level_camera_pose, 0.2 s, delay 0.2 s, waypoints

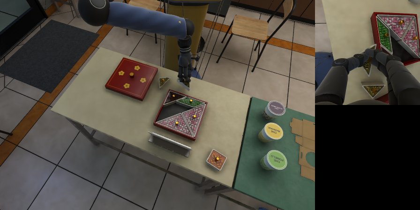R 186 917 689, 16 89 -42, -57 -26 -78, 0, tips 0 -8 175, 15 2 174, -15 20 178. Base. Camera 1817, 0 88 48, 100 0 0
R546729422516589458443474422000t500500500i500500500m500500500 B500500500

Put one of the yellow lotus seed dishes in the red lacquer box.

R544725419515589458443474422000t500519490i500492496m500478491 B500501500
